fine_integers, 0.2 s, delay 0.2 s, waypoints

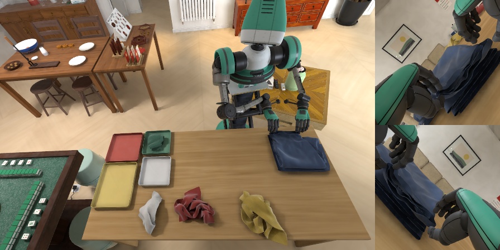R 348 64 70, 53 -13 -84, 85 10 52, 29, tips 15 25 125, 21 69 125, 4 69 125, -13 69 122, -28 71 109. L 388 219 69, 53 -13 -84, -68 52 -51, 12, tips 16 -37 121, 21 -63 124, 4 -65 124, -13 -64 121, -28 -66 109. Base. Camera 983 -530 1108, -62 3 -79, 17 98 -9
34787,6361,6985,17867,19087,3786,2862,1496,2503,12453,2073,6876,12516,402,6854,12520,-1261,6915,12176,-2764,7105,10889,38751,21910,6888,-12476,23525,-5284,1168,1616,-3728,12142,2070,-6318,12373,388,-6474,12392,-1268,-6388,12107,-2783,-6578,10880,0,0,0

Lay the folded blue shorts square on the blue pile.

34394,6294,7775,18094,19336,3596,2896,1484,2507,12455,2053,6898,12529,456,6888,12493,-1206,6932,12122,-2763,7110,10887,38436,22120,7742,-12623,23795,-4994,2775,1523,-2546,12446,2069,-6833,12501,388,-6833,12507,-1270,-6888,12116,-2788,-7076,10881,8,52,4
